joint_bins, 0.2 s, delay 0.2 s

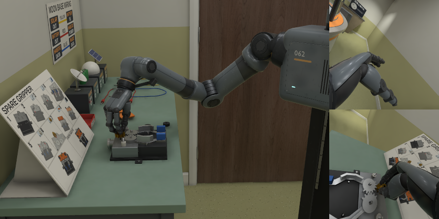R joints 12 41 16 102 53 -84 -14, 566 -452 905, 2 2 -100, 96 27 3, 8, tips 17 34 123, 24 57 125, 6 60 124, -13 42 57. L joints -31 44 44 144 -116 43 -90, 446 285 1121, 71 -68 -21, -69 -73 3, 96, tips 17 13 122, 29 -106 123, 6 -107 125, -18 -107 121. Torso joints 606. Camera 1203 530 1396, -61 -72 -34, -76 65 -2

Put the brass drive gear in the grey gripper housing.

127 127 128 126 128 131 124 0 128 128 128 128 128 128 128 128 128 128 128 128 128 128 128 128 128 128 128 255 128 128 128 128 128 128 128 128 128 128 128 128 128
